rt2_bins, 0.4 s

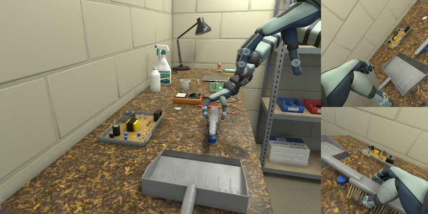R 570 -98 58, 1 50 -87, 100 1 1, 48, tips 13 8 105, 17 69 105, 4 68 105, -10 69 102. L 470 260 312, 1 0 -100, -100 0 -1, 81, tips 13 10 103, 18 -89 104, 3 -89 105, -11 -90 102. Camera 555 720 394, 26 -90 -35, -96 -27 -2

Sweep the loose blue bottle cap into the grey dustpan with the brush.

0 128 128 128 128 128 128 145 128 132 128 129 123 128 128 123 128 128 123 128 128 128 128 128 128 128 0 128 128 128 128 128 128 128 128 128 128 128 128
